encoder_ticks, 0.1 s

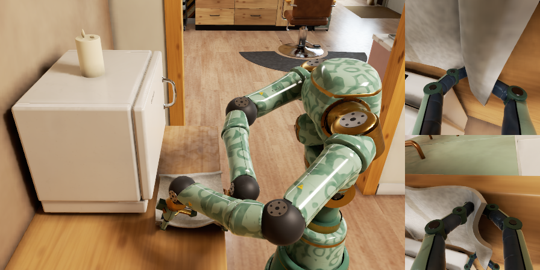R joints 83 -23 -108 70 73 -92 9, 323 152 901, 24 -30 -92, 8 95 -29, 0, tips 0 -3 96, 0 6 96. L joints 69 46 -82 90 71 -52 -49, 485 144 900, 36 -30 -88, 11 95 -28, 0, tips 0 5 93, 0 -6 96. Torso joints 419. Camera 379 851 1603, 0 -85 -52, -100 0 0
2994,1789,819,2839,2879,996,2145,0,0,-3,96,0,6,96,2837,2576,1112,3071,2856,1451,1496,0,0,5,93,0,-6,96,419

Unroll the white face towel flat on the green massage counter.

2996,1799,825,2857,2873,1009,2150,41,0,-28,96,0,28,97,2843,2574,1108,3074,2843,1439,1509,41,0,28,96,0,-28,96,419
